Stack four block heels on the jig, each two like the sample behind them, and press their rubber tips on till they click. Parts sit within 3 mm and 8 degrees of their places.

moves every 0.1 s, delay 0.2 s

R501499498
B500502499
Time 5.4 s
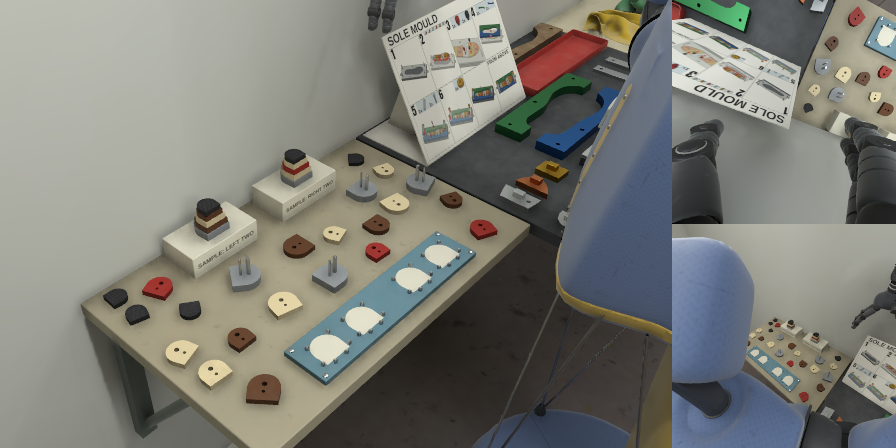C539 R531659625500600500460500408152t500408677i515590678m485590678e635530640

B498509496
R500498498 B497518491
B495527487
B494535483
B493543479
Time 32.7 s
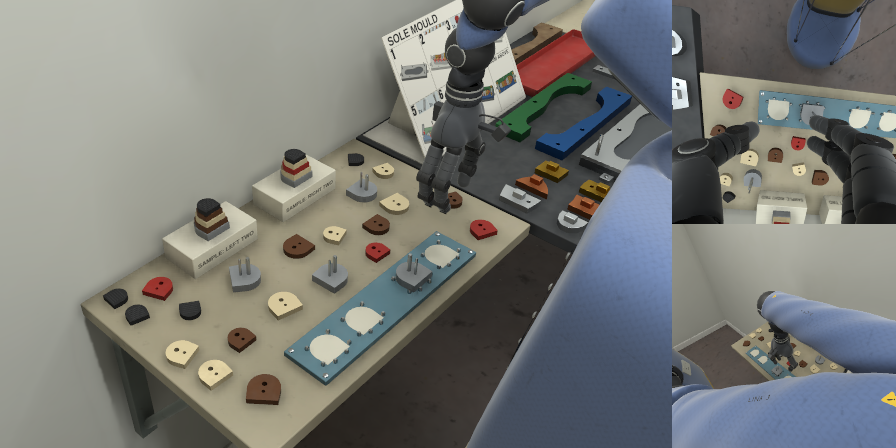C539 R549697517500600499437499422064t500456677i515543678m485543678e636579570

R437514486e431501499
R434522485e426508497
R436526485e430514496
R444529485e438519496
R455529487
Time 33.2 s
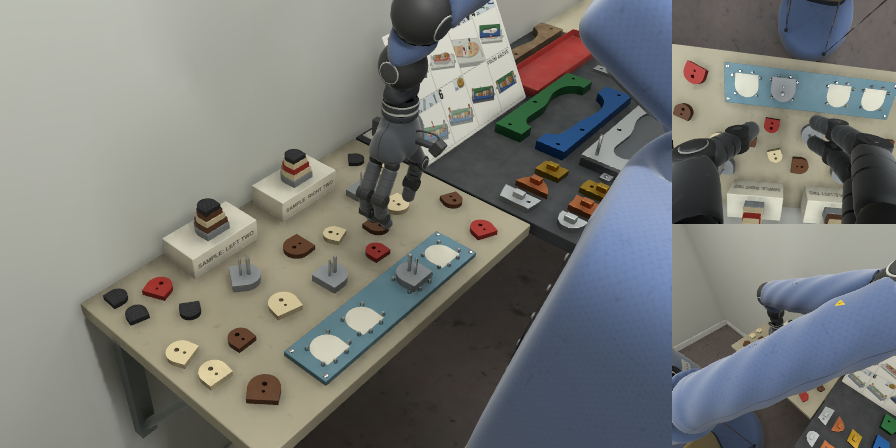C539 R519704510501600499437500422064t500456677i515543678m485543678e597578566

R471528490e468531504
R485525494
R496518498
R500511499
R501506498
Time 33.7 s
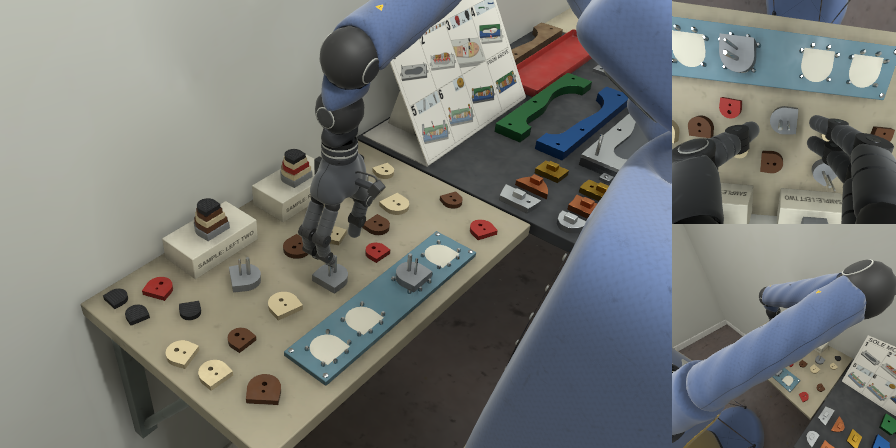C539 R502719505501600499437499422064t500456677i515543678m485543678e580590566

R501503499
hold
hold
hold
hold
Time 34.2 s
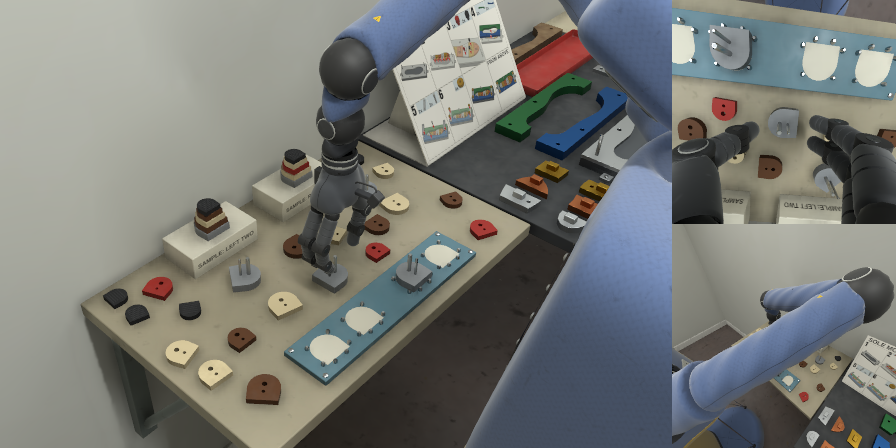C539 R502722505500600499437499422064t500456677i515543678m485543678e580592567

R500504498
R499509498
R499516499
R498519500
R499521499e494515503
R499519498e494513502
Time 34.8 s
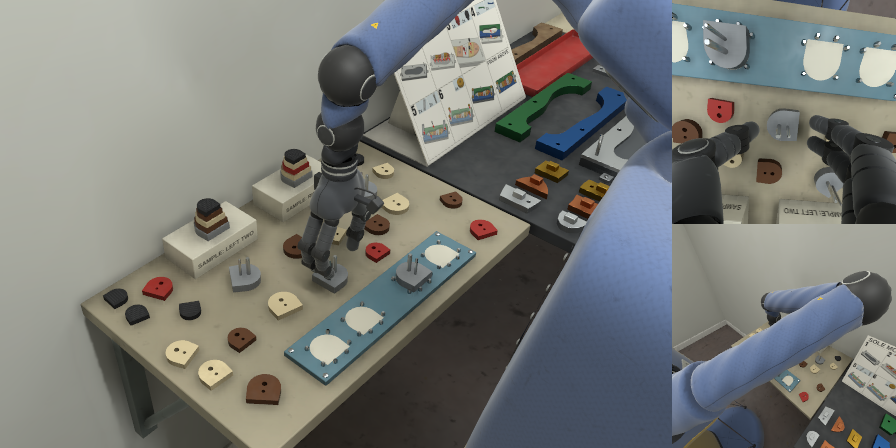C539 R502728505500600499437499422064t500456677i515543678m485543678e577596568

R500515498
R501512499
R501507499
R500503499
hold
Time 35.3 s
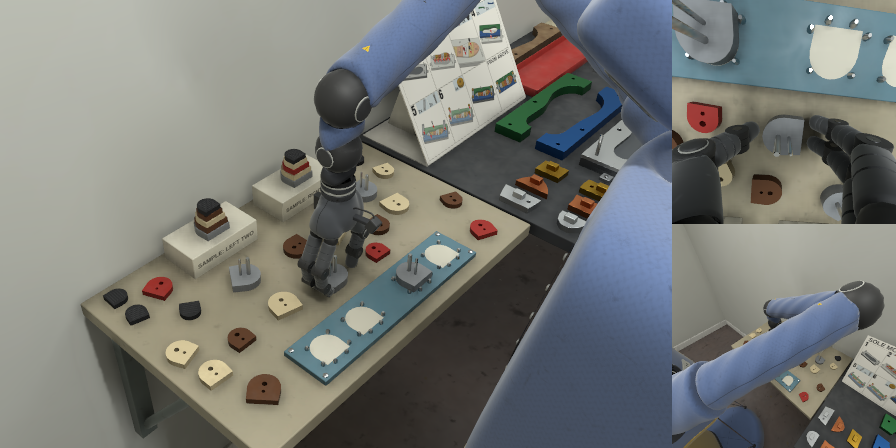C539 R501737505500600499437499422064t500456677i515543678m485543678e575602568

hold
hold
Rt500505500i500494500m500495500
hold
Rt500505500m500495500
Rt500506500i500494500m500494500
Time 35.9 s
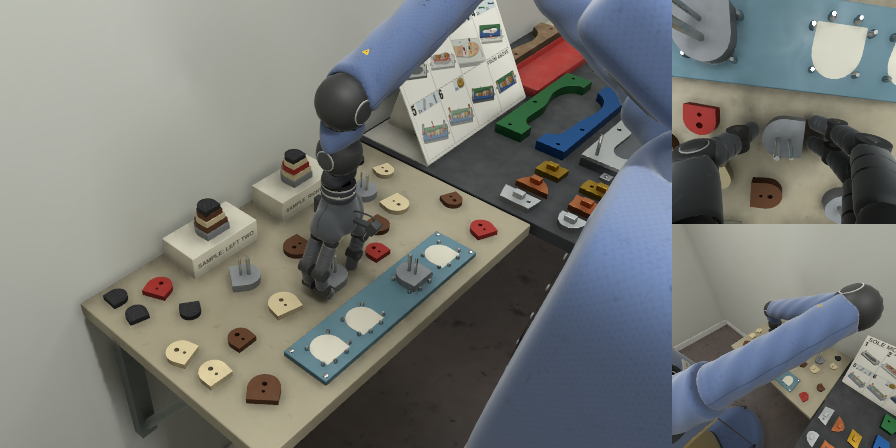C539 R501737505500600499437499422058t500459677i515539679m485540678e575602568

Rt500506500i500494500m500494500
Rt500501500i500499500m500494500
Rt500503499i500497499m500498499
Rt500508497i500494498m500495498
R501496499t500514497i500490498m500492498
R502490499t500514497i500490498m500491498
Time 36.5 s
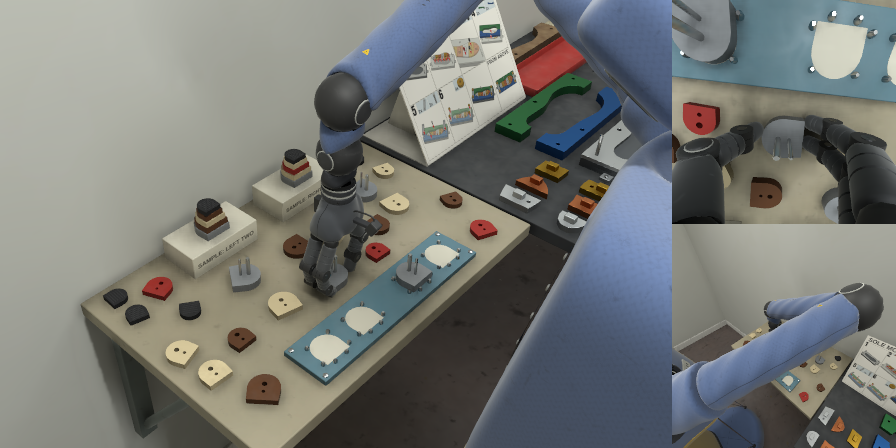C539 R501737505500600499437499422050t500462677i515535678m485536678e575602568

R507481500501494500500t500513497
R516471503501486500500m500490498e523479502
R530467508500476500500e540474505
R544468514500464500500e555476508
R550476517500458500500e561483509
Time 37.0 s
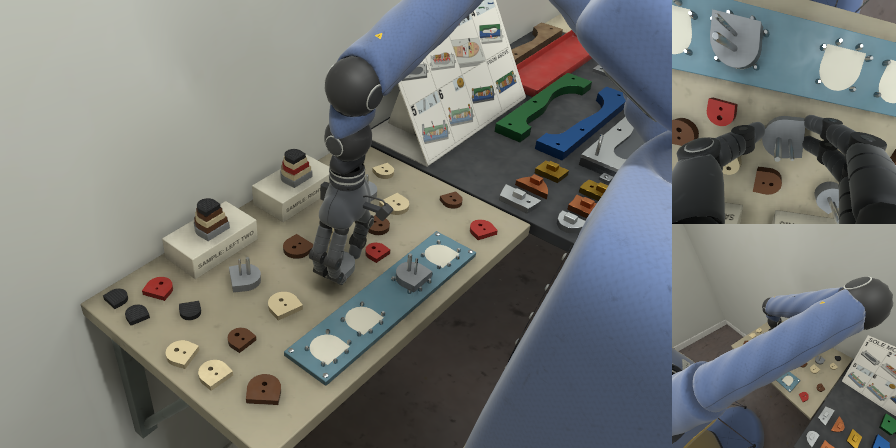C539 R509727508499600500454499411049t500464676i515535678m485536678e585593569

R551484517500457499500e559490508
R549491516500458498500e556496507
R547495515500458499500e554501505
R546499515501459499500e554505506
R543505514501462499500e549511506
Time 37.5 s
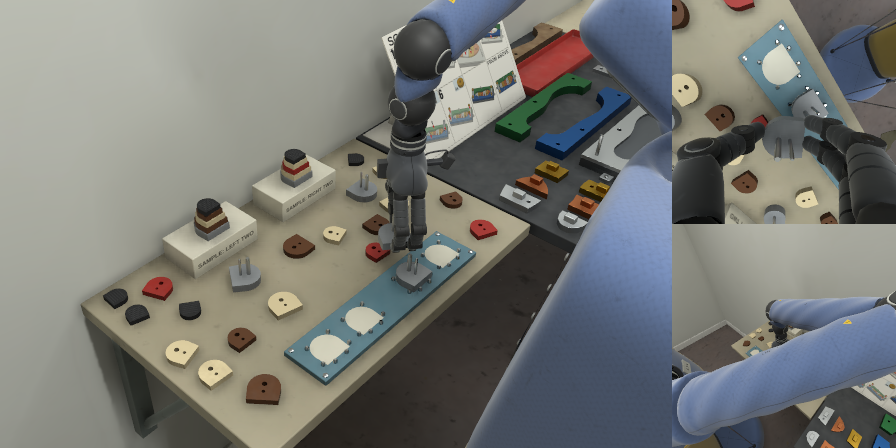C539 R535719517499600499530499405049t500464676i515535678m485535678e616588573

R540513512500467499500e542516504
R528518509500476499500
R515520504501487499500
R505519501501494499500
R501515500
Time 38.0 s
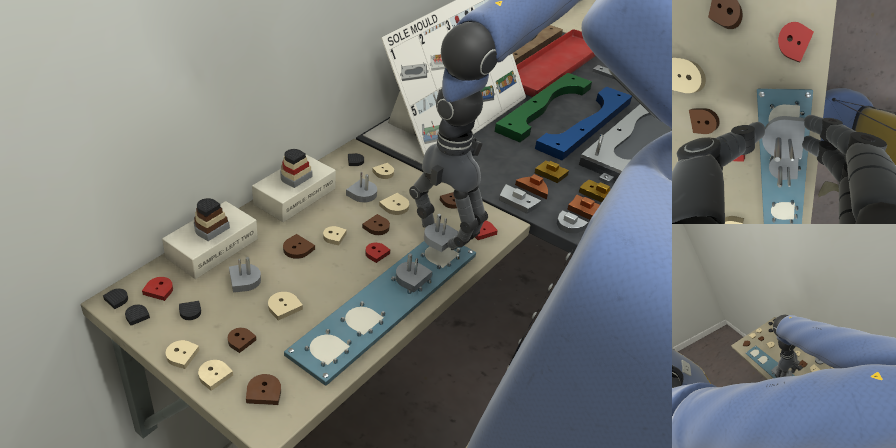C539 R552726523500600499574499432049t500464676i515535678m485535678e633594576

R501509500
R501504499
hold
hold
hold
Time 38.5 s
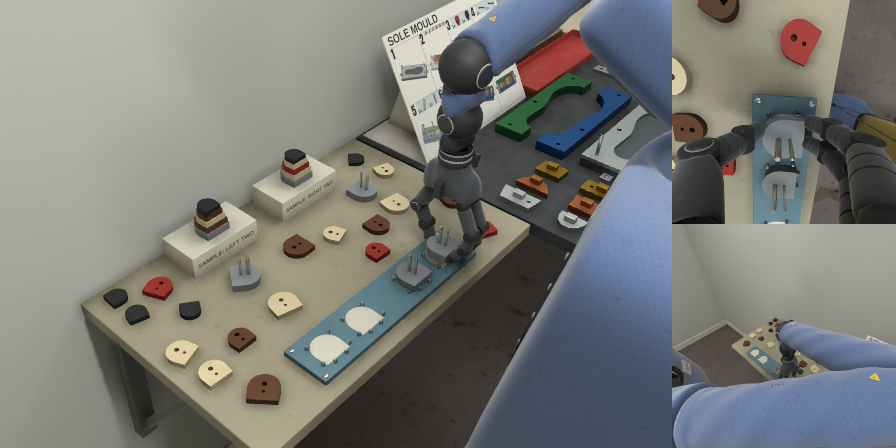C539 R553732524501600500575499433049t500464676i515535678m485535678e632598577

R500499499500501500500
R500500498500502500500
R500501498500502500500
R499502498
R499502499
R500502499e506511503
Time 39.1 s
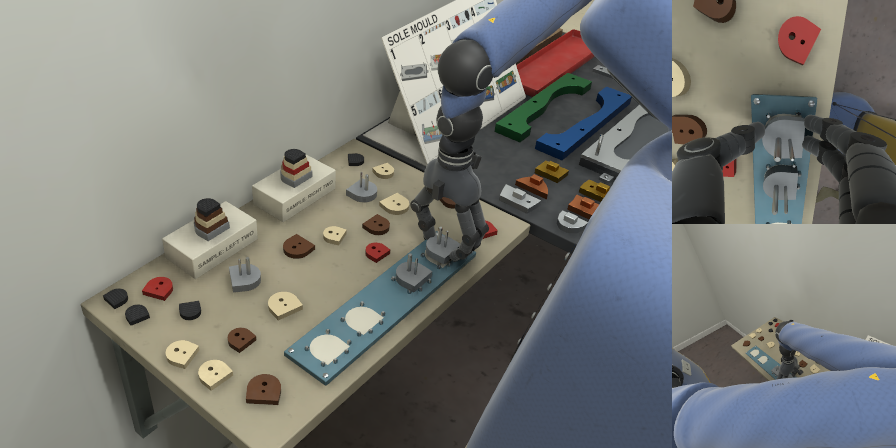C539 R553732524501600500573499432049t500464676i515535678m485535678e632599577

R500502499e507515504
R500502498e508517505
R500502498
hold
R500500499
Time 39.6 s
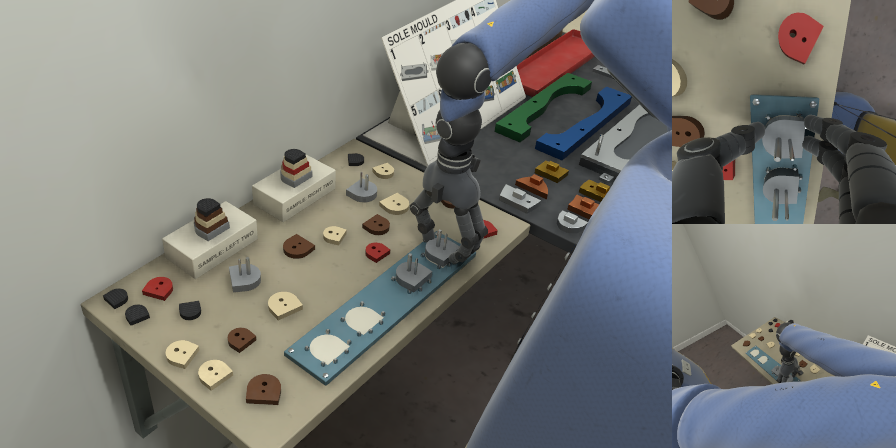C539 R553734524501600499573499432049t500464676i515535678m485535678e633604579

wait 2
R500499498t500508499i500493499m500494499
Rt500502500i500498500m500498500
R500497498t500499500i500501500m500501500
R500494499t500498500i500503500m500503500
R499484499t500497500i500504500m500504500
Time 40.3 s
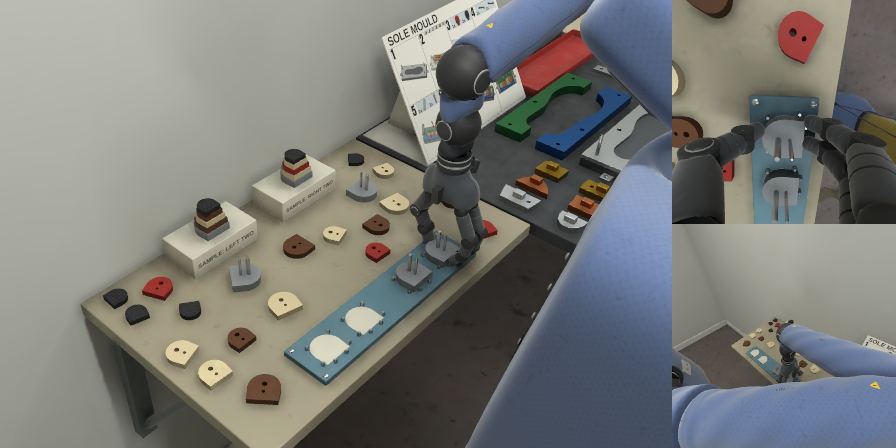C539 R553734524501600499573499432050t500463677i515535678m485536678e633604579

R499474500t500495500i500506500m500505500
R497469502500497500500t500494500i500506500m500505500
R495472507500492500500m500504500e511485494
R486480518500483500500
R477488529500474500500
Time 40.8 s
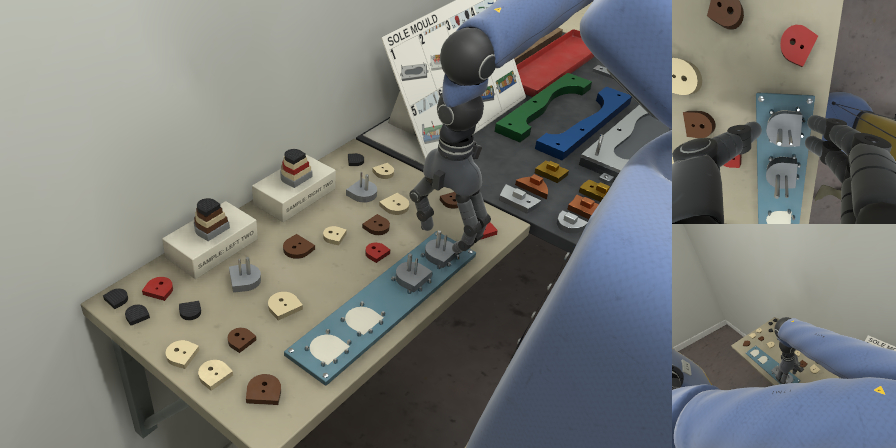C539 R552724525500600499575499434063t500457677i515542678m485542678e637597577

R470495536500467499500e491498501
R466498539501463500500e483497500
R466499539501462500500e481496500
R469500538501462500500e483500501
R470500539501462501500e483499500
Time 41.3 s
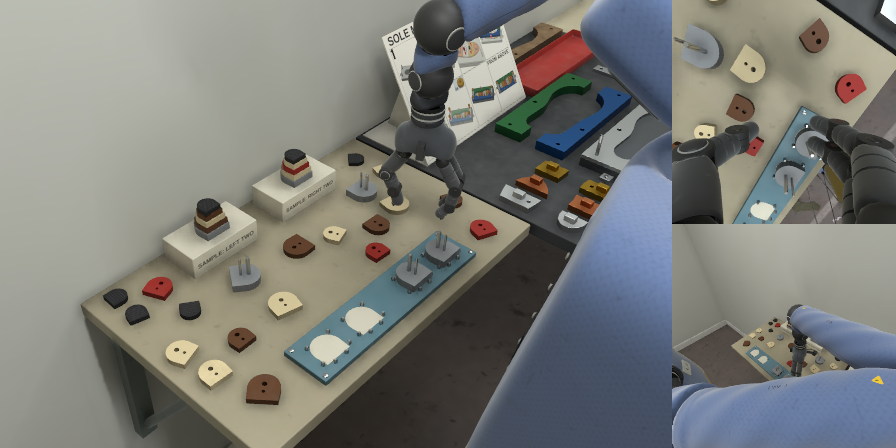C539 R537720542501600499599499484065t500455677i515543678m485543678e630594576

R471500540501462501500e482497499
R470500541501461501500e479497499
R472500537501466501500e480499499
R475500531501471501500e480498498
R484500521502481501500
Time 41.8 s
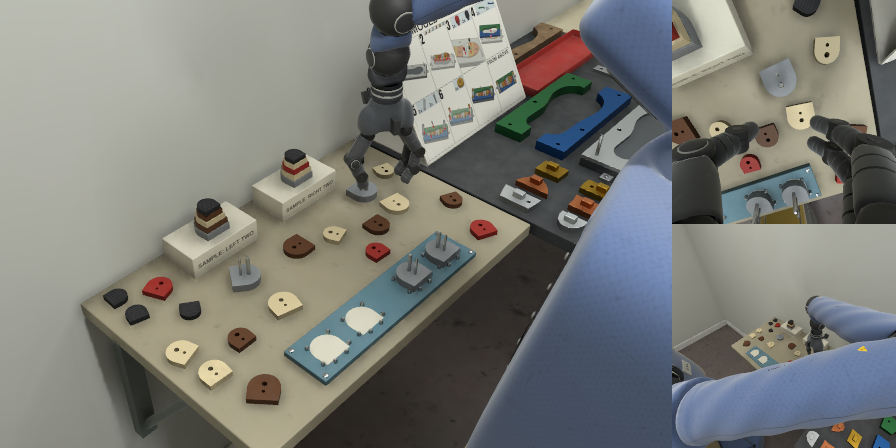C539 R521721564501600500586499552065t500455677i515543678m485543678e618592575

R492500510502490501500
R498500503501496501500
R500500501
R501500500
R501501499
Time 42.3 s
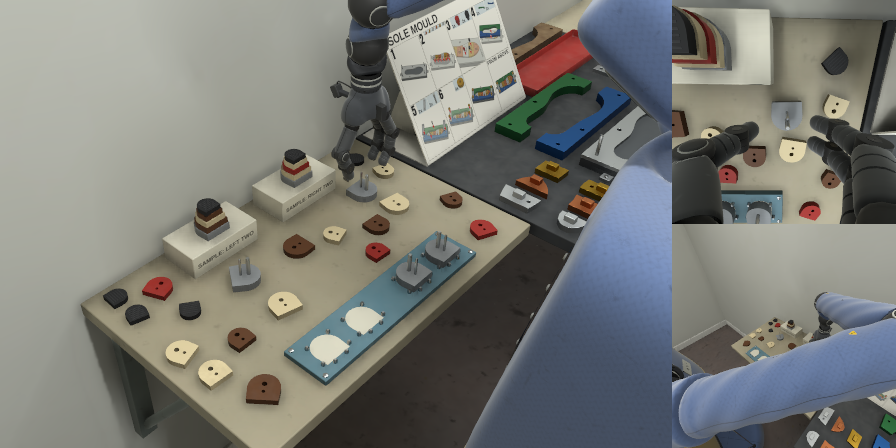C539 R515721572500600501570499572065t500455677i515543678m485543678e615592575

hold
hold
hold
R500503500
R500509501
R501516500e499521507
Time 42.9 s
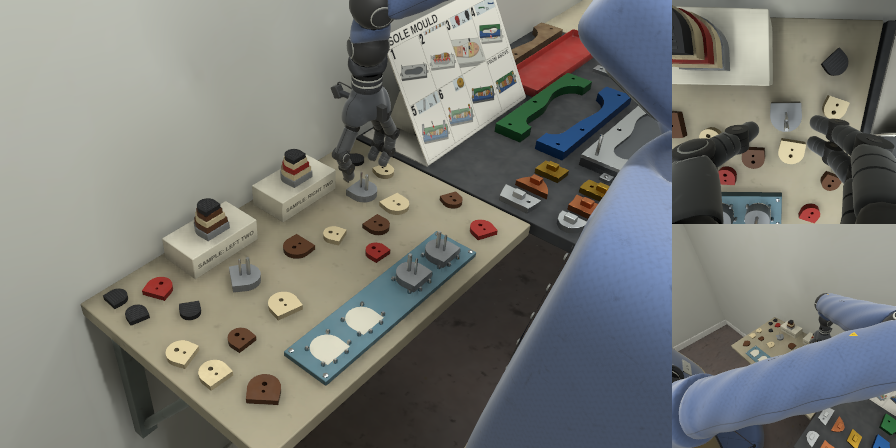C539 R515722573500600501570499571065t500455677i515543678m485543678e615593575

R501521499e500528509
R501522500e500527508
R500520500e496519505
R500516499
R500512498
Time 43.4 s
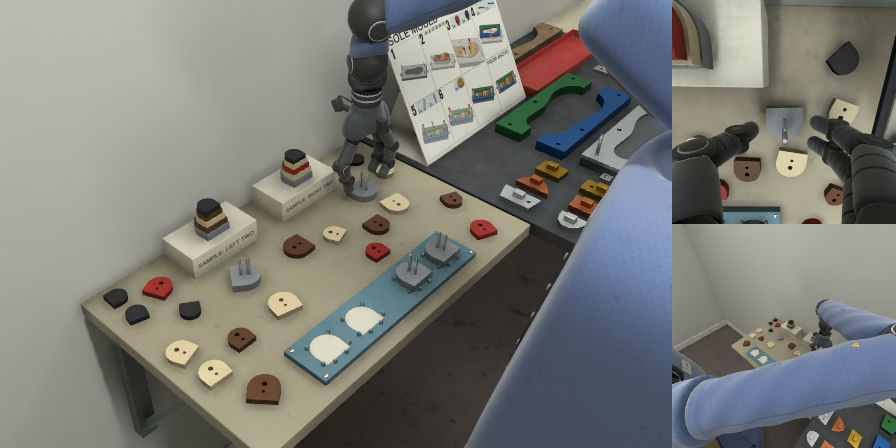C539 R516733574501600501570499571065t500455677i515543678m485543678e614603578

R500507498
R500502498
hold
hold
Rt500505500i500495500m500495500
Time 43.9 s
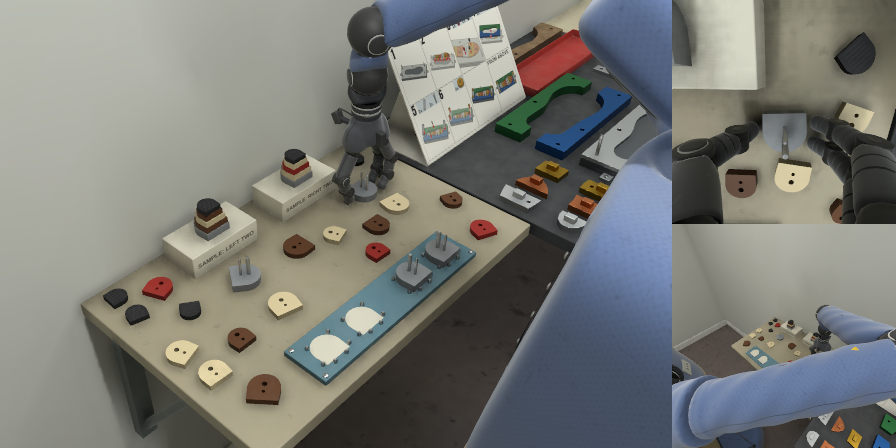C539 R516738573500600501570499571065t500455677i515543678m485543678e613605579

R500499499
Rt500505500i500495500m500495500
Rt500506500i500494500m500495500
R500497498500501499500i500494500m500495500
R501494498t500506500i500494500m500495500
R500487493500506500500t500501500i500499500m500499500
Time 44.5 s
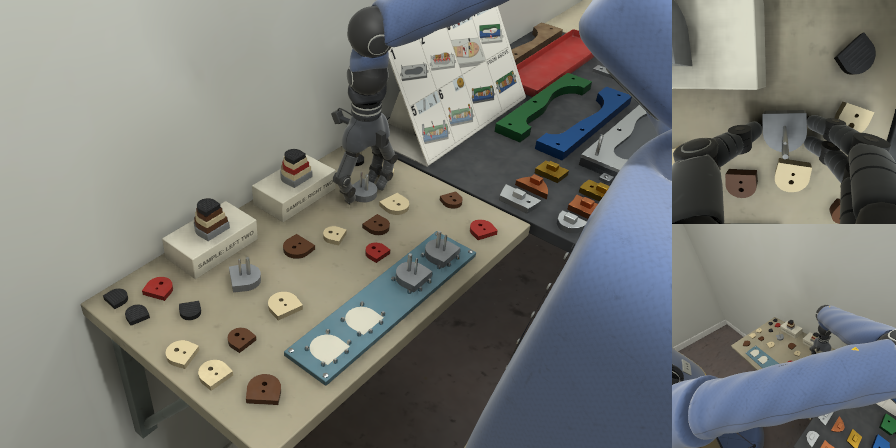C539 R516737573500600501570499571054t500461677i515538678m485537678e613605579

R499480486500513500500t500506498i500496498m500497499
R499479477500522500500t500511497i500492498m500493498e504503501
R499485468500531500500t500514497i500489498m500490498
R498492462500537500500
R497496459500538499500i500489498
